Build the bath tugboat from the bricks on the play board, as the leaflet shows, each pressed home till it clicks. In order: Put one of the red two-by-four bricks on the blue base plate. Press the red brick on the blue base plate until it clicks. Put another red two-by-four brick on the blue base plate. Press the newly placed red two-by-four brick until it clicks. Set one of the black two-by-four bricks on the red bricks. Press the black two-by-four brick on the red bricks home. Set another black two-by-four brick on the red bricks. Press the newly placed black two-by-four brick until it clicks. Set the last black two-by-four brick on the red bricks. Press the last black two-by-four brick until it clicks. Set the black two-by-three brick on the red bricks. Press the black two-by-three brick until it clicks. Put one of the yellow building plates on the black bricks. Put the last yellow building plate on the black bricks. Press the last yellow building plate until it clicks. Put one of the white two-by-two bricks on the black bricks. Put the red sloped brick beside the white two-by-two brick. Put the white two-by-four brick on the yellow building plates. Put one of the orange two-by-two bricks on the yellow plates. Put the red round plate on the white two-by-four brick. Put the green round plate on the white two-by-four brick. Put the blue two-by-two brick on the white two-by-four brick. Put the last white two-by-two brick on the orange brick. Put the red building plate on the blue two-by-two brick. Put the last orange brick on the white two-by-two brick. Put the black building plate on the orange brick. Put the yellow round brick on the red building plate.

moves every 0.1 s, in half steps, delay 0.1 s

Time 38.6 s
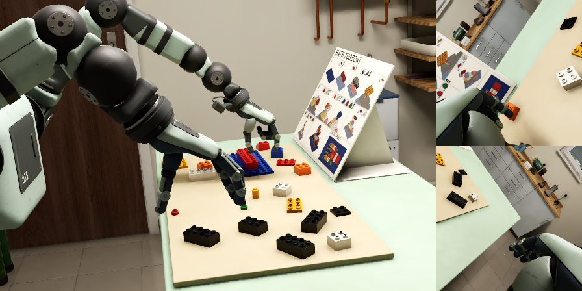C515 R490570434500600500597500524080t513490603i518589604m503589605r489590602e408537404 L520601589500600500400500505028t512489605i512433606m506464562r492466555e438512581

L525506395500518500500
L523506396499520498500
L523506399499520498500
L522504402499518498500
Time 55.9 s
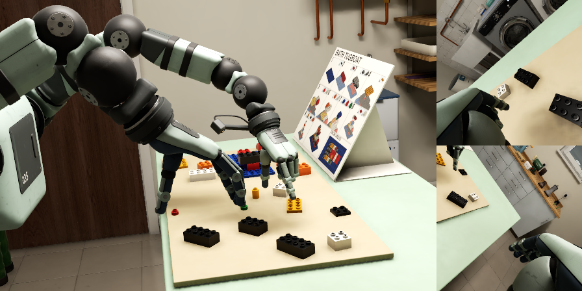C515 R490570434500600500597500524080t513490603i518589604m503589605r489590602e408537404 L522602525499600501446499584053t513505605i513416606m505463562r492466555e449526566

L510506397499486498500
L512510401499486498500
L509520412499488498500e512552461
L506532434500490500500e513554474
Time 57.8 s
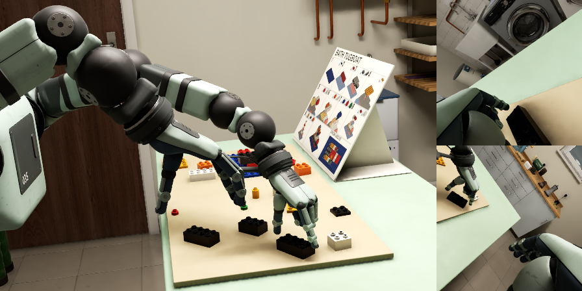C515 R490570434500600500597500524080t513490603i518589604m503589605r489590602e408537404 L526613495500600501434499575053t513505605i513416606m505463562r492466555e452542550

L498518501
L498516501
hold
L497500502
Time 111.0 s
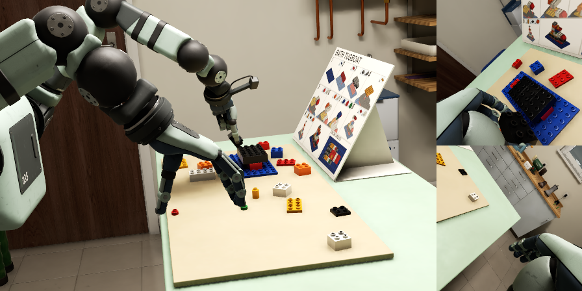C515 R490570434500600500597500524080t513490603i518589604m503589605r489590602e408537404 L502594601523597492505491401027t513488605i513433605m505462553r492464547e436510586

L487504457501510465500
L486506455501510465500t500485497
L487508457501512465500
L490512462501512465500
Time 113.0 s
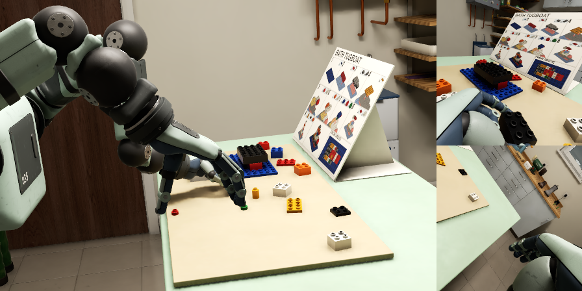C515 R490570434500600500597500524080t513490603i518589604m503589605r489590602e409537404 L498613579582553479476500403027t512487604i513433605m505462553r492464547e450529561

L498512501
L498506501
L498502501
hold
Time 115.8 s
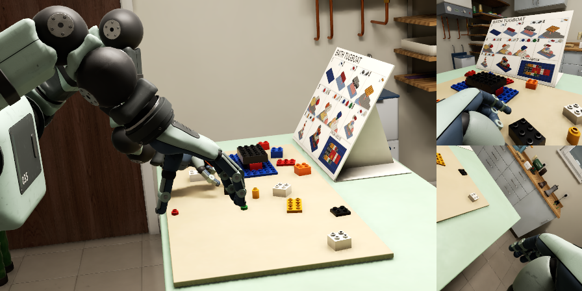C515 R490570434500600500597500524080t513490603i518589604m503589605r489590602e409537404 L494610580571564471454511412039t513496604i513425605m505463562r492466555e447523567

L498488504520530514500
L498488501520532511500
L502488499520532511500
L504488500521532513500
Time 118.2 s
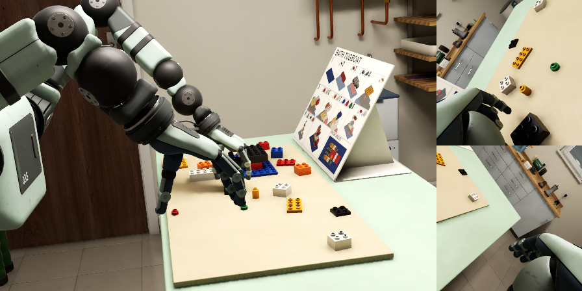C515 R490570434500600500597500524080t513490603i518589604m503589605r489590602e408537404 L499610579500600500403500524039t513496604i513425605m505463562r492466555e430512605

L499526503500500500500t500495500i500504500
L498530504t500495500i500504500
L498524504t500496500i500504500
L497512502t500498500i500502500
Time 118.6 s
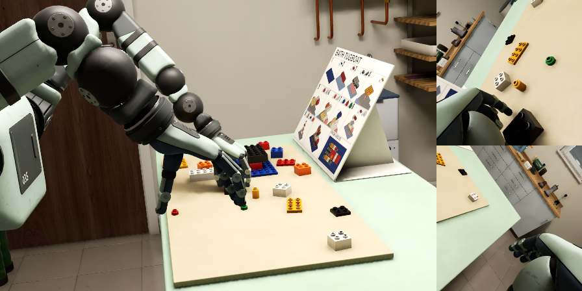C515 R490570434500600500597500524080t513490603i518589604m503589605r489590602e408537404 L500616579500600500403500524032t513491604i513430605m505463562r492466555e433515606

L497504502t500492500i500508500m500500499r500500499
Lt500499500i500502500m500501500r500500501
Lt500494500i500507500r500499500
Lt500502500i500498500m500500501r500500501
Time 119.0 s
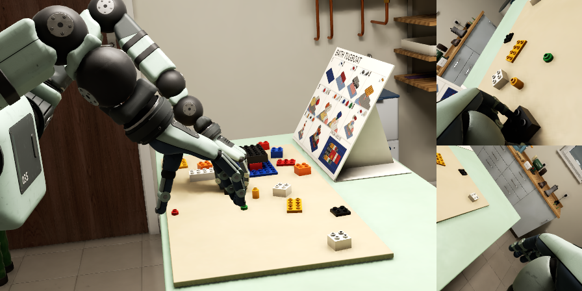C515 R490570434500600500597500524080t513490603i518589604m503589605r489590602e408537404 L499617579500600500403500524025t513487604i513435606m505464562r492466555e433515606

hold
L500498500
hold
hold
hold
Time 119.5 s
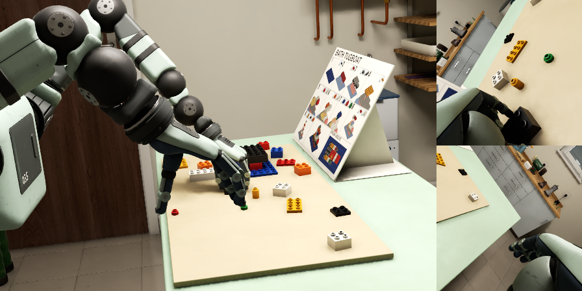C515 R490570434500600500597500524080t513490603i518589604m503589605r489590602e408537404 L500617579500600500403500524028t513488604i513433606m505463563r492466556e433515606

Lt500496500i500504500
Lt500495500i500505500
Lt500495500i500505500
Lt500496500i500506500
Lt500496500i500506500
Lt500496500
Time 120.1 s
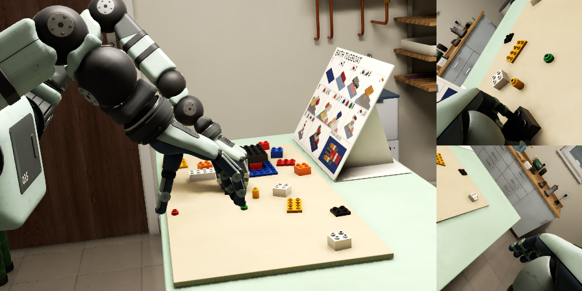C515 R490570434500600500597500524080t513490603i518589604m503589605r489590602e408537404 L500617579500600500403500524020t513484604i513438606m505463563r492466556e433515606

Lt500501500i500502500
Lt500494499i501508498m500500499r500500499
Lt501486497i502515496m500500497r500500497
Lt502481495i503519494
Lm500500497
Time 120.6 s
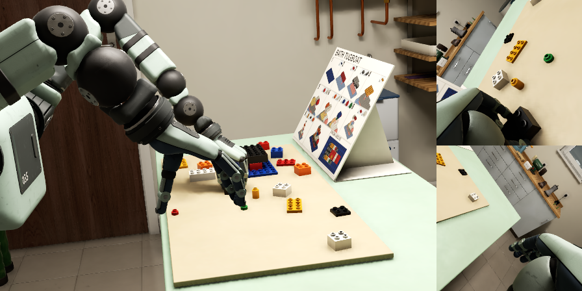C515 R490570434500600500597500524080t513490603i518589604m503589605r489590602e408537404 L500617579500600500403500524017t513482604i513443605m505463562r492466555e433515606

Lt501481495m500500497r500500498
L498474501i502518494r500500498
L499432503t502481495m500500497r500500498
L497424502
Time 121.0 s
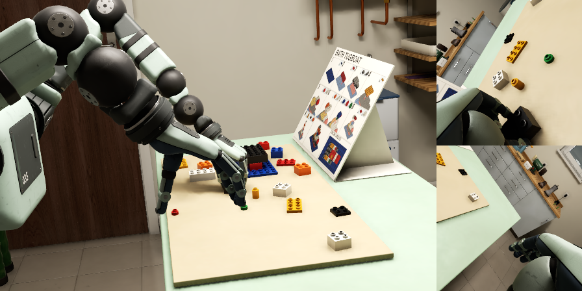C515 R490570434500600500597500524080t513490603i518589604m503589605r489590602e408537404 L500615579500600500403500524016t512481604i514443605m505463558r492466552e432514606

L497456502m500500497r500500498
hold
hold
Lm500499498r500499498
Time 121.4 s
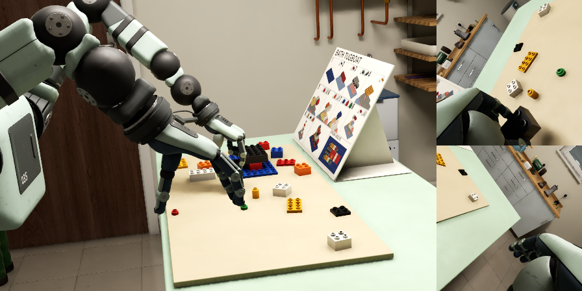C515 R489570434500600500597500524080t513490603i518589604m503589605r489590602e408537404 L500605579500600500403500524016t513481604i513443605m505463555r492466550e427509605

hold
L496498500
hold
L497498502r500499499
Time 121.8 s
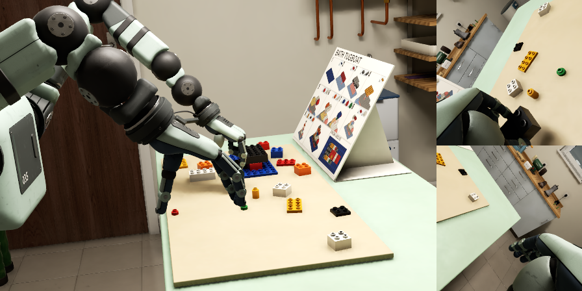C515 R490570434500600500597500524080t513490603i518589604m503589605r489590602e408537404 L500605579500600500403500524016t513481604i513443605m505462553r492465548e427509605

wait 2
L498500501
L499498503
L499484510
L500472523500498500500
L506468550500492500500
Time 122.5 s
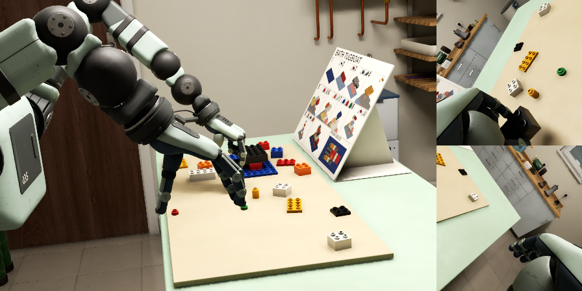C515 R490570434500600500597500524080t513490603i518589604m503589605r489590602e409537404 L500603580500600500403500524016t513481604i513443605m505462553r492464547e424508606

L512472576500486500500
L517480597500484500500e484512537
L517488610500482500500e489518541
L518490612500480500500e492518535
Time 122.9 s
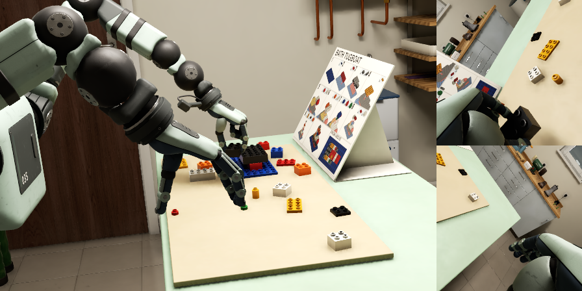C515 R490570434500600500597500524080t513490603i518589604m503589605r489590602e408537404 L502598595500600500401500515016t513481604i513443605m505462553r492464547e421509611

L517486610502480499500
L516486608502480499500
L517488606500480500500
L515498602500482500500
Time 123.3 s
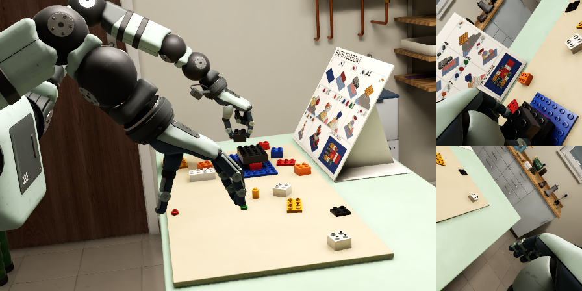C515 R490570434500600500597500524080t513490603i518589604m503589605r489590602e408537404 L507595621500600500400500499016t513481604i513443605m505462553r492464547e420513619

L513512599500482500500t504481495
L510536573502482499500
L505556541502486499500
L502554515502492499500
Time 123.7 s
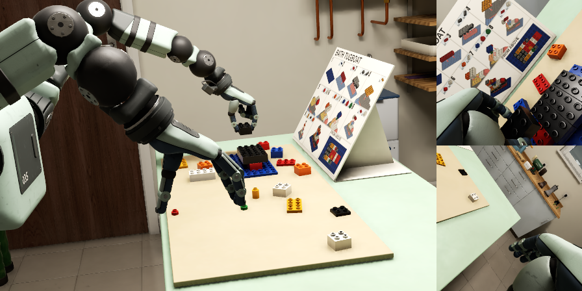C515 R490570434500600500597500524080t513490603i518589604m503589605r489590602e409537404 L509599638500600500401499487016t514481604i513443605m505462553r492464547e422518622

L500540504499496498500
L498520501t500481495
hold
hold
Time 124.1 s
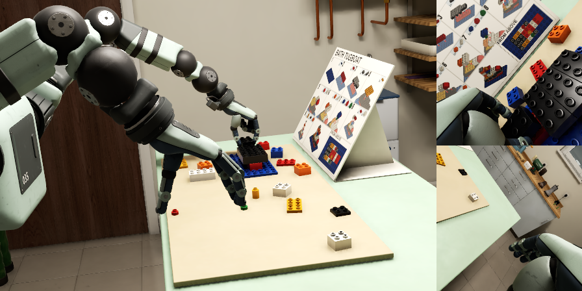C515 R490570434500600500597500524080t513490603i518589604m503589605r489590602e408537404 L510608641500600499401500483016t515481604i513443605m505462553r492464547e425523624

hold
hold
hold
L499498498
hold
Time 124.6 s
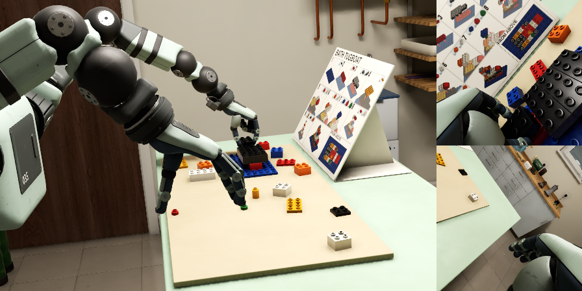C515 R490570434500600500597500524080t513490603i518589604m503589605r489590602e408537404 L510608641500600500401500483016t514481604i513443605m505462553r492464547e425523624

hold
hold
L498502497500504500500
L497506495500508500500
L497504495500506500500
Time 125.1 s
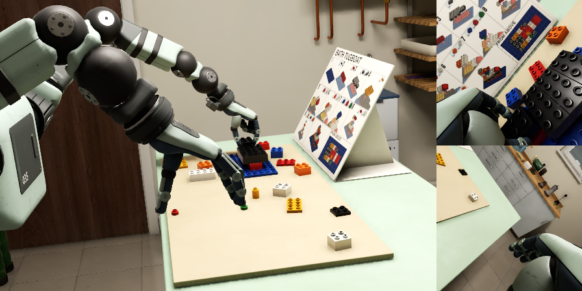C515 R490570434500600500597500524080t513490603i518589604m503589605r489590602e408537404 L510609640500600500401500486016t514481604i513443605m505462553r492464547e426523624

hold
hold
hold
L498498501500502500500
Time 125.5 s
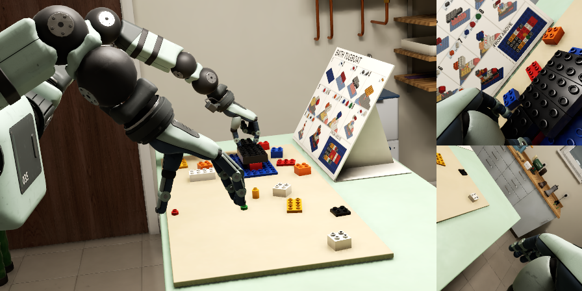C515 R490570434500600500597500524080t513490603i518589604m503589605r489590602e408537404 L510609639500600500401500487016t514481604i513443605m505462553r492464547e426523624

L498500501500504500500
L497502499
L496504498
hold
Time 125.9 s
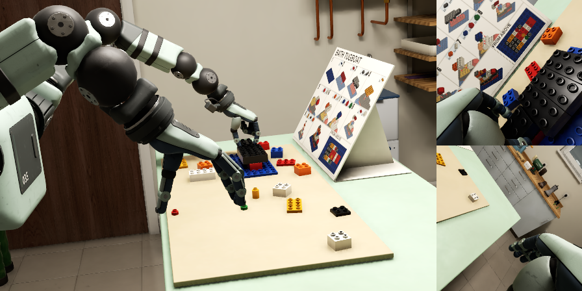C515 R490570434500600500597500524080t513490603i518589604m503589605r489590602e408537404 L510609639500600500401500489016t514481604i513443605m505462553r492464547e426524624

hold
Lt500485496i501514496
Lt500495499i500505499
Lt500501500i501500500
L498500501i501499500
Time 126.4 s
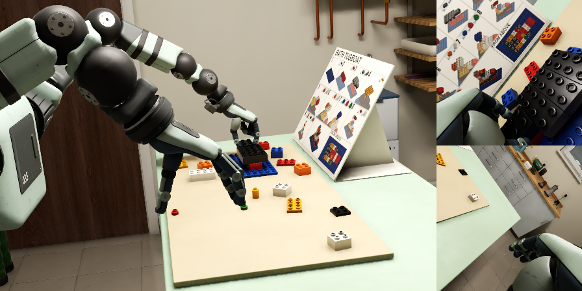C515 R490570434500600500597500524080t513490603i518589604m503589605r489590602e408537404 L510610639500600500401500489017t514482604i512442605m505462553r492464547e426524624

Lt500501500
Li500499500
Lt500503500i500497500
Lt500507500i500492500m500501503r500501502
Lt499507500m500500505r500501504
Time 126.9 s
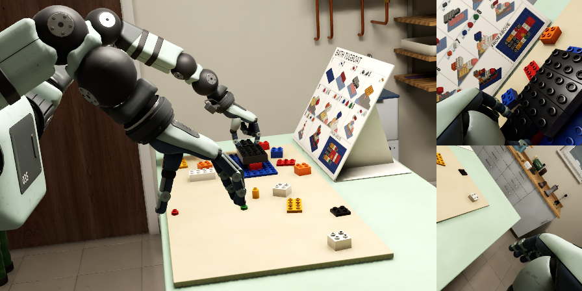C515 R490570434500600500597500524080t513490603i518589604m503589605r489590602e408537404 L510610639500600500401500489023t514486604i513438605m505462553r492465547e426524624

Lt499504500m500500505r500501506
Lt499501500m500500505
Lt499499500m500501504r500501504
L499496498i499500500m500501504
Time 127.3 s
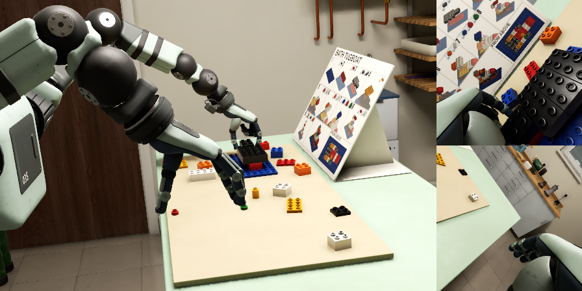C515 R490570434500600500597500524080t513490603i518589604m503589605r489590602e408537404 L510610639500600500401500489029t513490604i513433605m505463560r492466553e426524624

L499488498r500500502
L497478499
L497470499
L497466499
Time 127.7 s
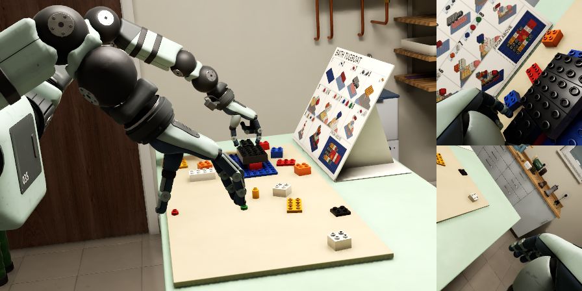C515 R490570434500600500597500524080t513490603i518589604m503589605r489590602e408537404 L510607639500600500401500489028t513489604i512433605m505464562r492466555e425523624

L497476499
hold
hold
hold
hold
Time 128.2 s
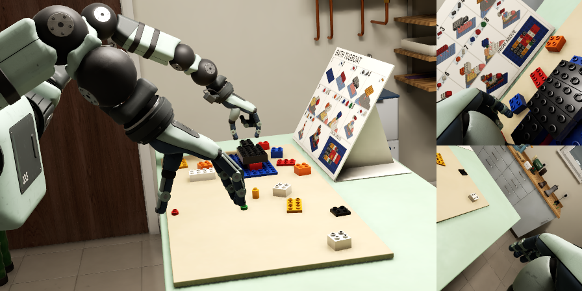C515 R490570434500600500597500524080t513490603i518589604m503589605r489590602e408537404 L510603639500600500401500489028t513489604i512433605m505464562r492466555e424521623

L499498498t500498500i500502500
L500498496t500495500i500505500
L499498494t500491500i500509500
L498500492t500489500i500511500
L498498492t500489500i501511500
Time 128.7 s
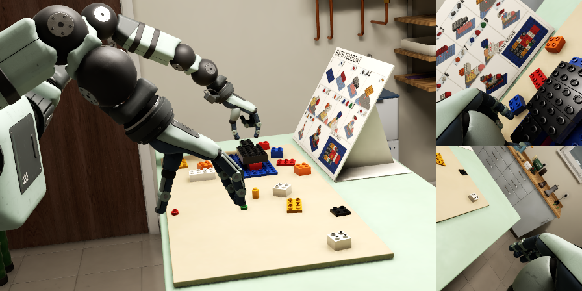C515 R490570434500600500597500524080t513490603i518589604m503589605r489590602e408537404 L510603638500600500401500489022t513485605i512437605m505464562r492466555e424520623

L499500494t500489500i501509500
L498504497t500496500
L499510498t500497500i500504500
L500512500t500498499i500503499
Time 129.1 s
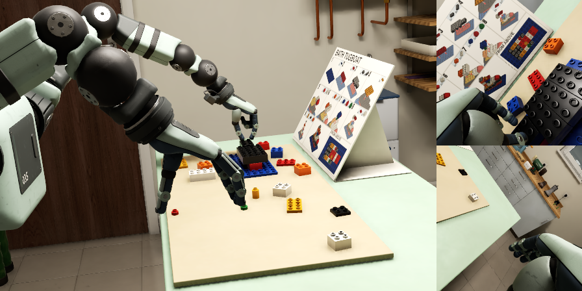C515 R490570434500600500597500524080t513490603i518589604m503589605r489590602e408537404 L510604637500600500401500489004t513473605i513449606m506464562r492466555e424520622

L500510500t501492498i501508498m500500499r500500499
L497510499t500499500i500501500m499500500r500500501
L497516499t500494498i501505498r500500499
L496522500t501488496i502511496m500500498r500500498
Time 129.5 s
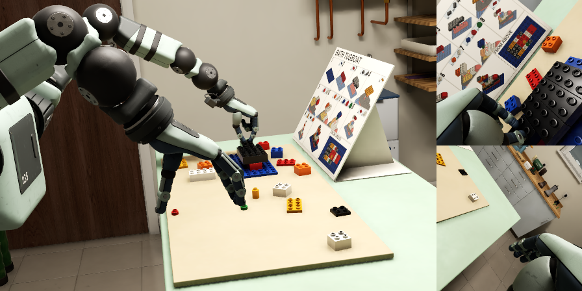C515 R490570434500600500597500524080t513490603i518589604m503589605r489590602e409537404 L510605637500600500401500489000t513471604i514453605m505464562r492466555e425521623

L493526500t501483494i503515494
L493522500t501483494i503515494m501500497r500500498
L495520499t500484494i502514494m500500497r500500498
L501506502t500491497i500508496r500500498
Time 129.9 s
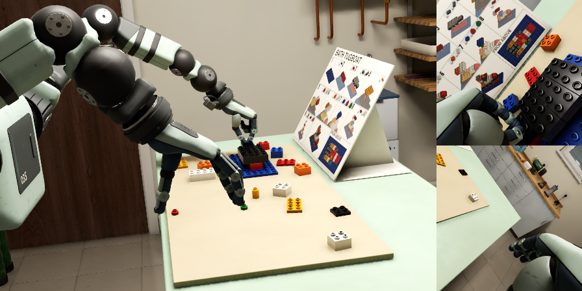C515 R489570434500600500597500524080t513490603i518589604m503589605r489590602e409537404 L510607637501600500401501488000t514466602i516458603m505464560r492466553e425522623

L501492502t499497499i498503499m500500497r500500498
L499480503t500496499i500503499r500500498
L497472502t500494498i500504498m500500497r500500498
L496478500t499504502i499494502m500500505r500500505
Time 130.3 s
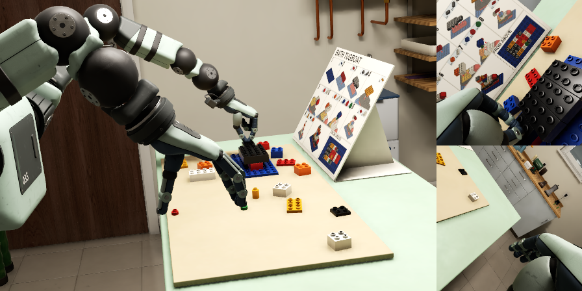C515 R490570434499600500597501524080t513490603i518589604m503589605r489590602e409537404 L510605637500600500401500489000t513466603i514457604m505463556r492466551e425521622

L496498500r500501505
Lr500500505
hold
Lm500500501
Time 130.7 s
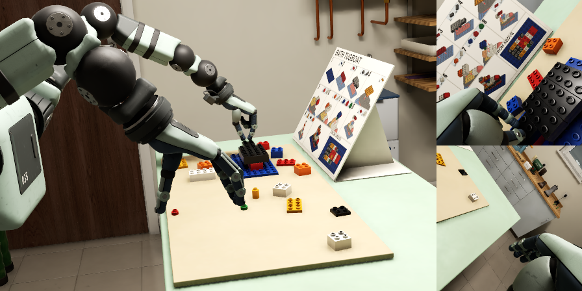C515 R490570434500600500597500524080t513490603i518589604m503589605r489590602e409537404 L510604637500600500401500489000t513470605i513452606m505464561r492466555e424520622

Lm500500501
Lt500499500
L499494498t500503500i500497500
L500488500t500506500i499494500
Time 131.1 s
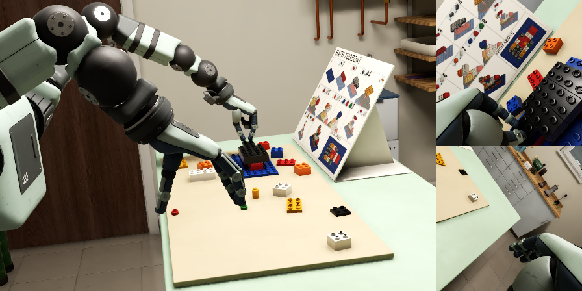C515 R490570434500600500597500524080t513490603i518589604m503589605r489590602e408537404 L510604637500600500401500489000t512470605i513451606m505464562r492466555e424520622

L500480500t500510500i499491500
L497474499t500511500i499489500
L486470499500504500500t500512500i500488500
L472468500500508500500t500512500i500488500
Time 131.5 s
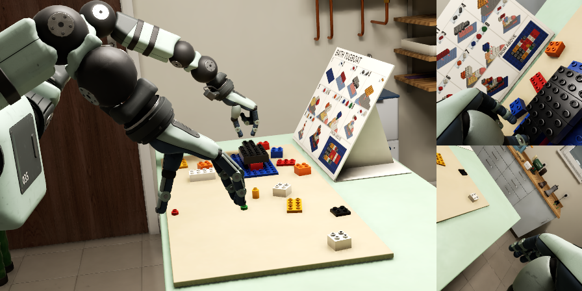C515 R490570434500600500597500524080t513490603i518589604m503589605r489590602e408537404 L510599637500600500401500489015t512480605i512441606m505463562r492466555e422518622

L454478504500518500500t500512500i500488500
L436488505500530500500t500512500i500489500
L424502505500536500500t500512499i500489499
L420512502500538500500t500509499i500491499
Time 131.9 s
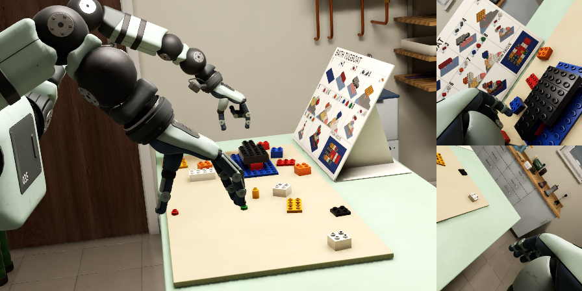C515 R490570434500600500597500524080t513490603i518589604m503589605r489590602e408537404 L501595637500600500400500502034t512493605i512428606m505463562r492466556e414515624

L419516500500538500500
L423514498500538500500e459496510
L423514498500538500500e473490497
L422514501498538501500e487486489
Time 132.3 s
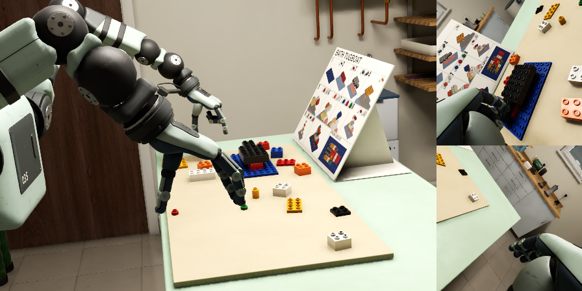C515 R490570434500600500597500524080t513490603i518589604m503589605r489590602e409537404 L484598637501600500405500530048t512502604i512419605m505463562r492466556e402514629

L425520502498536501500e497490490
L430528503500534500500e508496493
L448530502501526502500e519500496
L468530500501514502500e526504497
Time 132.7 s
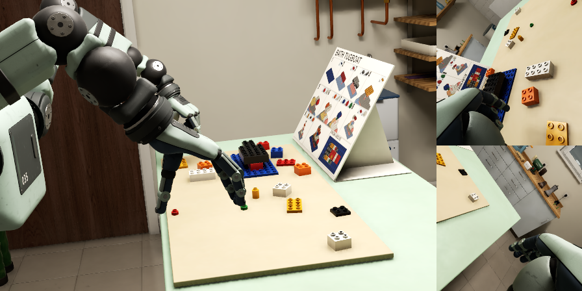C515 R490570434500600500597500524080t513490603i518589604m503589605r489590602e409537404 L468603638501600500416501555048t512502604i512419605m505463562r492466556e400512627

L484520500e521504497
L493508500
hold
hold
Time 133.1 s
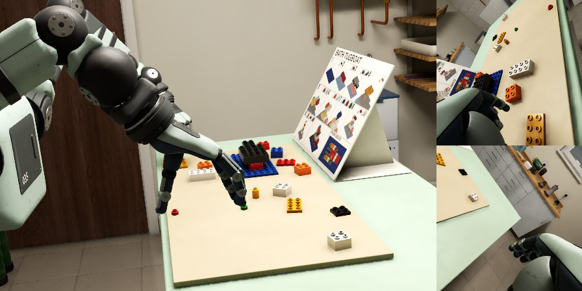C515 R490570434500600500597500524080t513490603i518589604m503589605r489590602e409537404 L464607638500600500420500560048t512502604i512419605m505463562r492466556e404512626

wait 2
Lt500503500i500497500
Lt500506500i500494500
Lt500507499i500493499
Lt500506499
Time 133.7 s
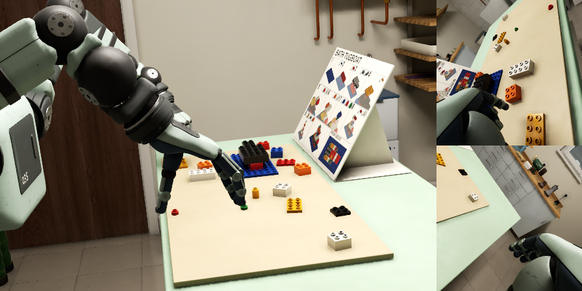C515 R490570434500600500597500524080t513490603i518589604m503589605r489590602e409537404 L464607638500600500420500560058t512508604i512412604m505463562r492466556e404512626

hold
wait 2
L500506500t501499500
L500512500t500496501i500504501e517506502
L498518501t500493501i500507501e523508500
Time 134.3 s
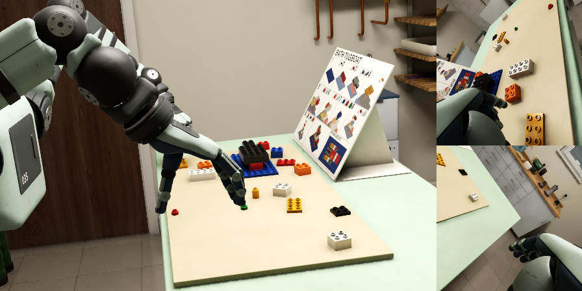C515 R490570434500600500597500524080t513490603i518589604m503589605r489590602e409537404 L464608638500600500420500560060t513510603i512411604m505463562r492466556e404513626

L497520499t500491498i500510497e523510500
L497522499t500489493i500510492e522512501
L497520499t500489489i500510489e520512502
L497516499t500490489i500509490e519510501
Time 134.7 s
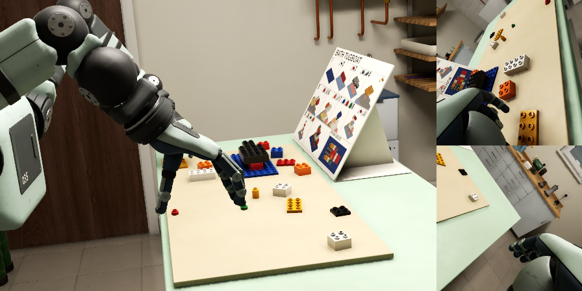C515 R490570434500600500597500524080t513490603i518589604m503589605r489590602e409537404 L464613638500600500420500560041t513498600i512425600m505463562r492466556e409514626

L497510499t501490493i501509494e518508499
L498504501t500499499i501500500e512504500
Lt500496500i500502500m500500499r500500499
Lt500500499i501503499m499500500r499500500
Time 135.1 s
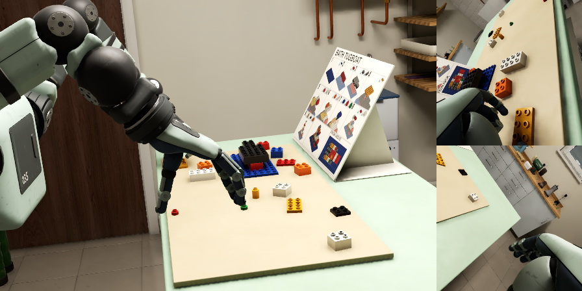C515 R490570434500600500597500524080t513490603i518589604m503589605r489590602e409537404 L464615638500600500420500560029t513490592i513432593m505463562r492466555e412516626

Lt500498498i500502498
L499498498t500499498i500501499m500500501
L499500498t500497499i500501499
L499508498500498500500t500496499i500505499m501500499r501500499
L499516498t500499500i500501500m501500500r501500500
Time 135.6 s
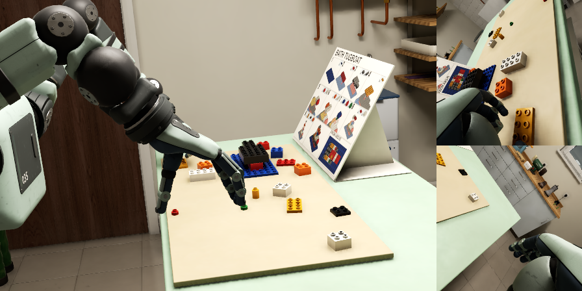C515 R490570434500600500597500524080t513490603i518589604m503589605r489590602e409537404 L464615638500600500420500560025t513487591i513435591m505463562r491466555e412516626

L499518498500498500500t500499500i500501500m500500499
L500516500500498500500i500498500m500500501
L500508500i500499500
hold
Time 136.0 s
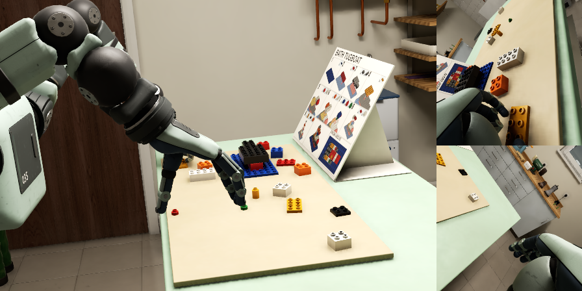C515 R490570434500600500597500524080t513490603i518589604m503589605r489590602e409537404 L465619637500600500419500558022t513485590i514437591m506464562r492466555e413518627

hold
Lt501499500i500501500
Lt501496500i500505500
hold
Lt501496500i501505500
Li500505500
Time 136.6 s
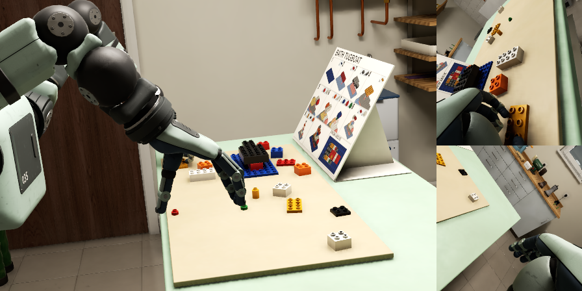C515 R490570434500600500597500524080t513490603i518589604m503589605r489590602e409537404 L465619637500600500419500558017t514481590i514441591m506463563r492466555e413518627

Lt500500501i500500501
Lt500498499i501504499m500500499r500500499
Lt500494498i501507497m500500497r500500497
Lt501491496i502510495
Lm500500497
